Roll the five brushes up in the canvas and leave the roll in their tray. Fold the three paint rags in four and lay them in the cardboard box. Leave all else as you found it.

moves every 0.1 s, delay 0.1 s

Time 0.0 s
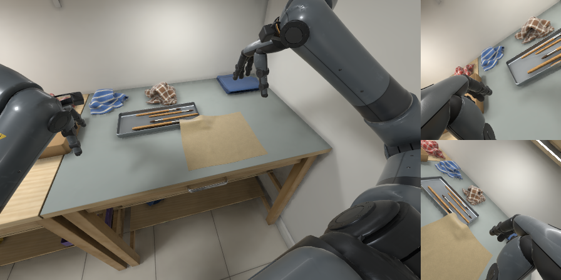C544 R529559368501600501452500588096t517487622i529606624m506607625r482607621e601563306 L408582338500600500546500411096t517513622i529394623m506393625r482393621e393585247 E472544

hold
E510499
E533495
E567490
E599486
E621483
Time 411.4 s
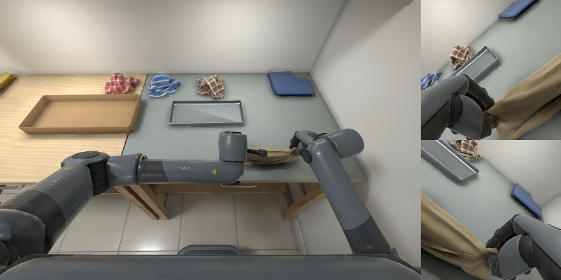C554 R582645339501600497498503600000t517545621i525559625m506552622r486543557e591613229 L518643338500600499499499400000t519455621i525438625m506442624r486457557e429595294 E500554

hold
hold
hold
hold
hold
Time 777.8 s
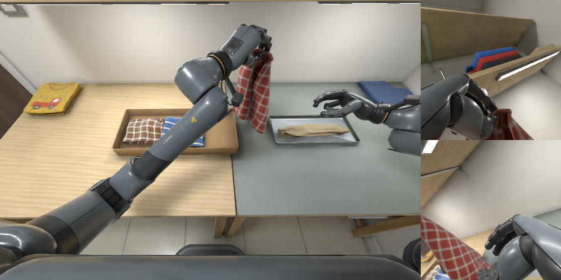C554 R590604355405532492491498600034t517522624i526572625m506572625r487540567e624545260 L532562365560553560462585463000t518457621i525440625m506441625r486458557e438608282 E500554

hold
hold
hold
hold
hold
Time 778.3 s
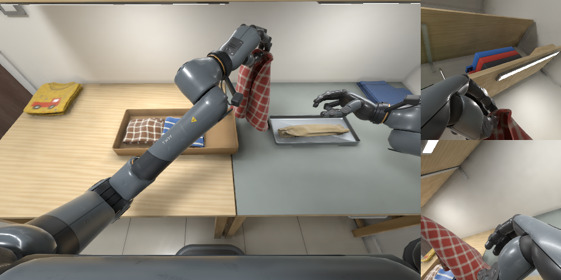C554 R590604355406532492491498600034t517522624i526572625m506572625r487540567e624545260 L532562365560553560462585463000t518457621i525440625m506441625r486458557e438608282 E500554

hold
hold
hold
hold
hold
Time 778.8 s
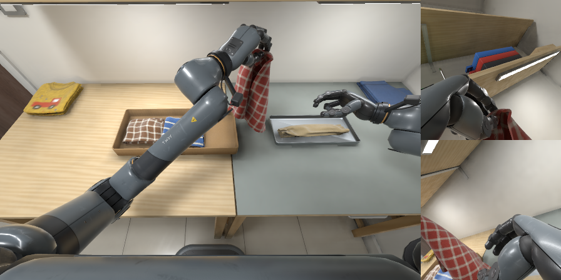C554 R590604355406532492491498600034t517522624i526572625m506572625r487540567e624545260 L532562365560553560462585463000t518457621i525440625m506441625r486458557e438608282 E500554

hold
hold
hold
hold
hold
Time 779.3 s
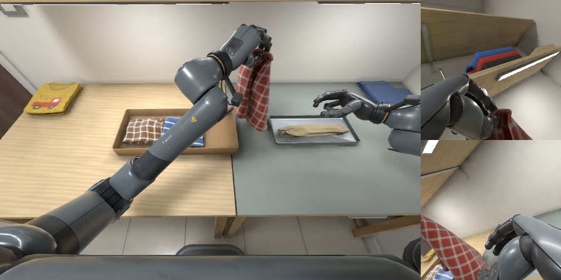C554 R590604355406532492491498600034t517522624i526572625m506572625r487540567e624545260 L532562365560553560462585463000t518457621i525440625m506441625r486458557e438608282 E500554

hold
hold
hold
hold
hold
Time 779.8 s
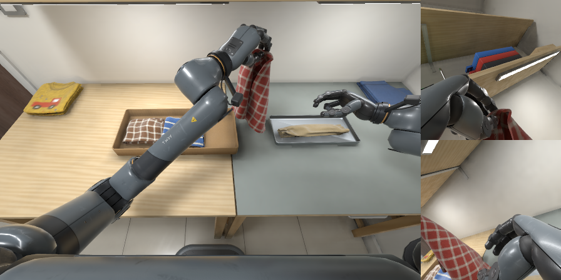C554 R590604355406532492491498600034t517522624i526572625m506572625r487540567e624545260 L532562365560553560462585463000t518457621i525440625m506441625r486458557e438608282 E500554

hold
hold
hold
hold
hold
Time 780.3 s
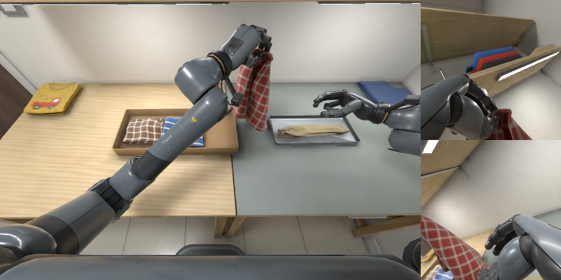C554 R590604355406532492491498600034t517522624i526572625m506572625r487540567e624545260 L532562365560553560462585463000t518457621i525440625m506441625r486458557e438608282 E500554

hold
hold
hold
B493500500
B480500500
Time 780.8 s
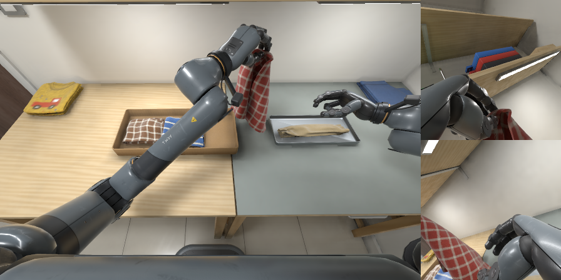C554 R590604355406532492491498600034t517522624i526572625m506572625r487540567e624545260 L532562365560553560462585463000t518457621i525440625m506441625r486458557e438608282 E500554

B464500500
B452500501
B446500501
B447500501
B453500501
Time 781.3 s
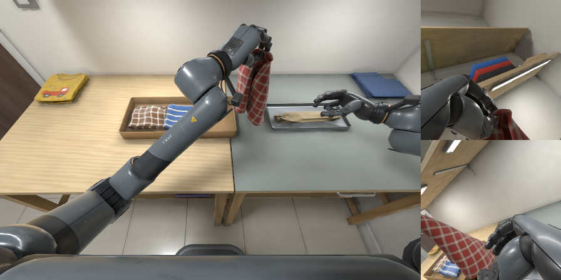C554 R590604356406532492491498600034t517522624i526572625m506572625r487540567e625546264 L532562365560553560462585464000t518457621i525440625m506441625r486458557e438608286 E500554

B465500501
B482500500
hold
hold
hold
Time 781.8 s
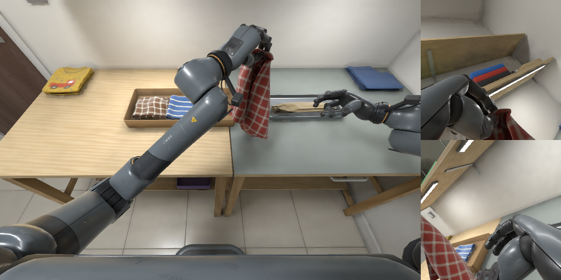C554 R590604355406532492491498600034t517522624i526572625m506572625r487540567e625545261 L532562365560553560462585464000t518457621i525440625m506441625r486458557e438608282 E500554

hold
hold
hold
hold
hold
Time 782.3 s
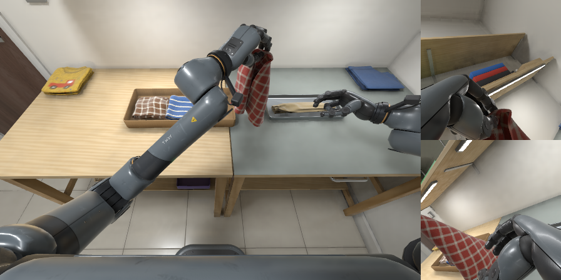C554 R590604355406532492491498600034t517522624i526572625m506572625r487540567e624545261 L532562365560553560462585464000t518457621i525440625m506441625r486458557e438608282 E500554

R496500501 L495495496499499500500
R491500501500500501500 L489489491499498501500
R488500501500500502500 L486487490498498502500
R489500502 L486488491498498502500
R490500502499500501500 L487488491498498501500
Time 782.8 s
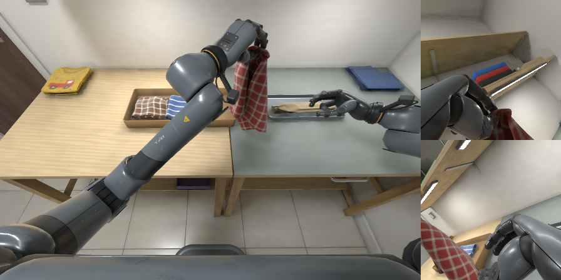C554 R586604356405530492491498600034t517522624i526572625m506572625r487540567e624546261 L527558362558555560461583461000t518457621i525440625m506441625r486458557e436607282 E500554

R489500502499500502500 L486488492498498501500
R487501501 L484491494498498501500
R485502501500500501500 L482495497499499501500
R484502500500500502500 L481498498499499502500
R484502500 L480498498499499502500
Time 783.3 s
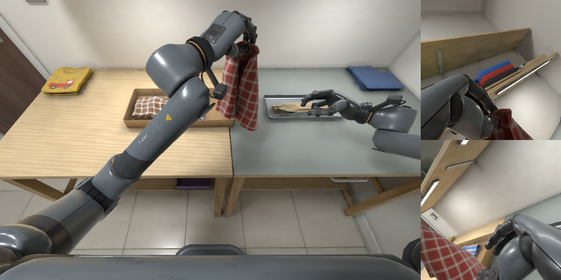C554 R579605357404528491491499600034t517522624i526572625m506572625r487540567e624546262 L519554359555558560461581457000t517457621i525440625m506441625r486458557e431606283 E500554

R484502500500500502500 L481498499498499501500
R484501500 L481497500498499501500
R484501500500500501500 L481497499498499501500
R485502500500500501500 L480498499498499502500
R485502499500500502500 L481498499
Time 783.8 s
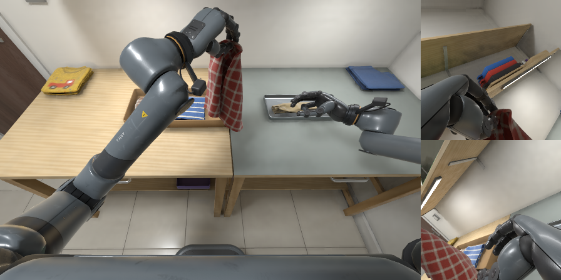C554 R571605357404525491491499600034t517522624i526572625m506572625r487540567e624548262 L508553358552561559460579454000t517457621i525440625m506441625r486458557e423604281 E500554

R485502499 L481498500499499501500
R484502500500500502500 L481498499498499501500
R486502500 L482498499
R491501500 L489499500499500501500
L496499500
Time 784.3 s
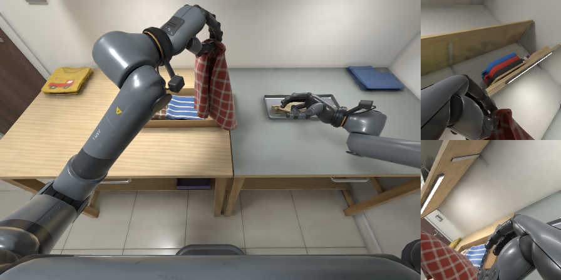C554 R563607357403522491491498600034t517522624i526572625m506572625r487540567e624550263 L499552358550564559459577451000t517457621i525440625m506441625r486458557e415602279 E500554

hold
hold
hold
R500500500
hold
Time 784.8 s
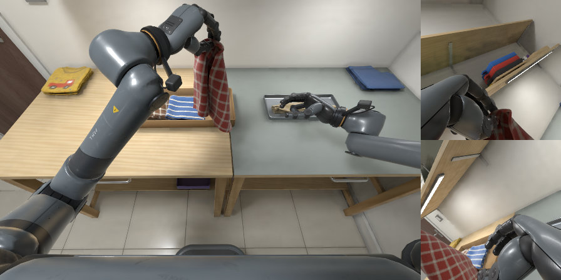C554 R563607357403522491491498600034t517522624i526572625m506572625r487540567e624550263 L498552358550564558458577451000t517457621i525440625m506441625r486458557e414602279 E500554

hold
hold
hold
hold
hold
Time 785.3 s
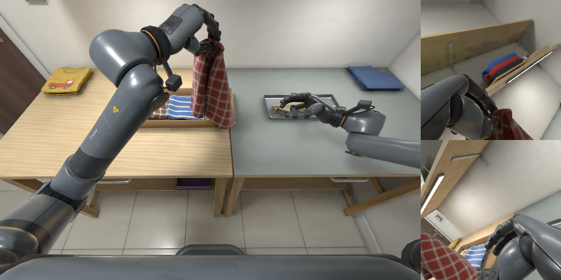C554 R563607357403522491491498600034t517522624i526572625m506572625r487540567e624550263 L498552358550564558458577451000t517457621i525440625m506441625r486458557e414602279 E500554

hold
hold
hold
hold
hold
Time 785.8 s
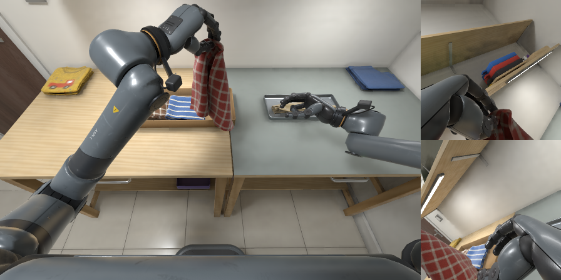C554 R563607357403522491491498600034t517522624i526572625m506572625r487540567e624550263 L498552358550564558458577451000t517457621i525440625m506441625r486458557e414602279 E500554

hold
hold
hold
hold
hold
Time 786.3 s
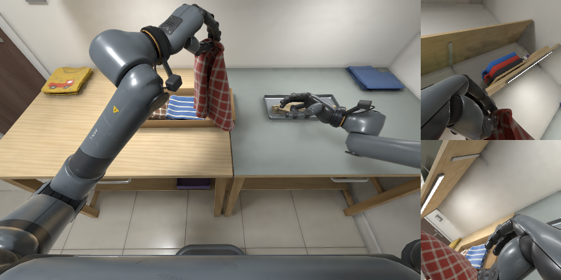C554 R563607357403522491491498600034t517522624i526572625m506572625r487540567e624550263 L498552358550564558458577451000t517457621i525440625m506441625r486458557e414602280 E500554

hold
hold
hold
hold
hold
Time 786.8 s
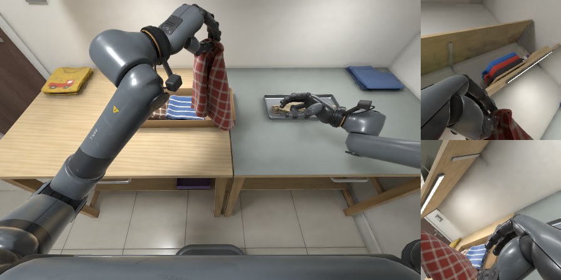C554 R563607357403522491491498600034t517522624i526572625m506572625r487540567e624550263 L498552358550564558458577451000t517457621i525440625m506441625r486458557e414602280 E500554

hold
hold
hold
hold
hold
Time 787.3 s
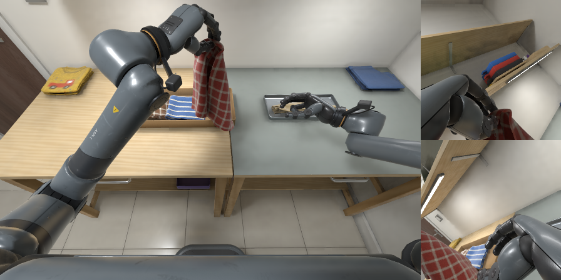C554 R563607357403522491491498600034t517522624i526572625m506572625r487540567e624550263 L498552358550564558458577451000t517457621i525440625m506441625r486458557e414602280 E500554

hold
hold
hold
hold
hold
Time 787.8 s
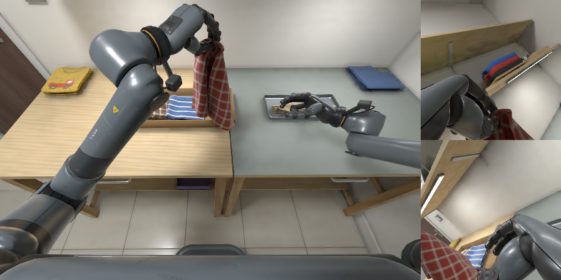C554 R563607357403522491491498600034t517522624i526572625m506572625r487540567e624550263 L498552358550564558458577451000t517457621i525440625m506441625r486458557e414602280 E500554

hold
hold
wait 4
R498501500 L499498500499495499500
R497502500 L499496500498490498500
R496502499499500501500 L500495499498488497500
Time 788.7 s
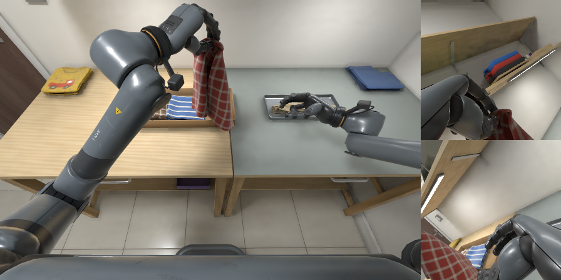C554 R562607357403522491491498600034t517522624i526572625m506572625r487540567e624550263 L498552358548564560461577448000t517457621i525440625m506441625r486458557e416602280 E500554

R496502499 L500495500498488498500
R496502500 L500495500498489498500
R496501501 L499495500498489498500
R496501501 L499496500498488498500
R496502500 L500496500498488498500
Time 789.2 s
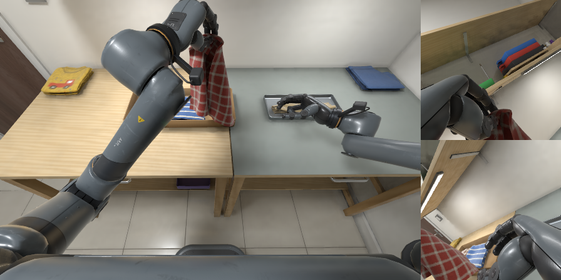C554 R560608357403521491491499600034t517522624i526572625m506572625r487540567e623551264 L497549358537565566477576439000t517457621i525440625m506441625r486458557e425605282 E500554

R496502499 L500496500498488497500
R496502499 L500495501497489497500
R496502499500500501500 L500495501497489498500
R496502500 L500496500498488498500
R497502500 L500496500498488498500
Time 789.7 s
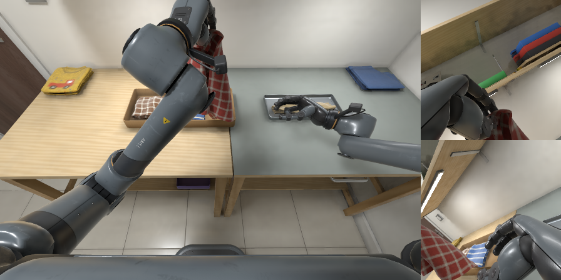C554 R558609357402520491491499600034t517522624i526572625m506572625r487540567e623552264 L497547358525567570494573432000t517457621i525440625m506441625r486458557e434604285 E500554

R497502500 L500495500498489498500e507489513
R496502500 L500496500497488498500e501484517
R496502500 L498496501497488498500e505486515
R496502499 L498496501498489498500e511489511
R496502499 L500496500498489498500e508487512
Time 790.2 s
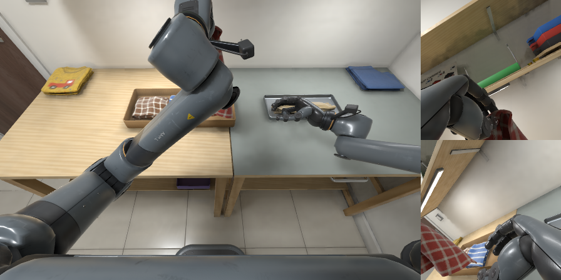C554 R556610357402520491491499600034t517522624i526572625m506572625r487540567e623553265 L497545359513569571513570430000t516457621i525440625m506441625r486458557e439599292 E500554

R496502500500500501500 L500495500498488498500e505483515
R496502501 L499495501497488498500e508484514
R497503501 L499496501497488497500e514488511
R497502500 L500495501498489497500
R497502499 L500495501498489498500
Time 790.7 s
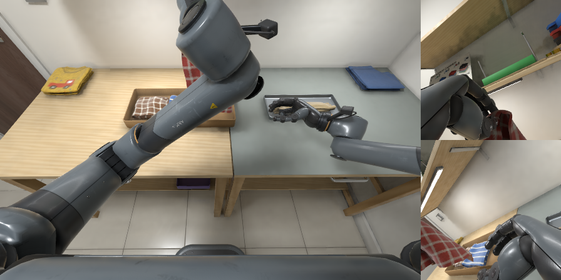C554 R554612357402520491491499600034t517522624i526572625m506572625r487540567e623554266 L496543359501572570531566432000t516457621i525440625m506441625r486458557e444592298 E500554

R496501499 L499495500497488498500
R496502500 L499495500497488498500
R496502500 L500496501498488498500
R496502500500500501500 L500496502498488498500
R496502500 L499495502498489497500e524495498
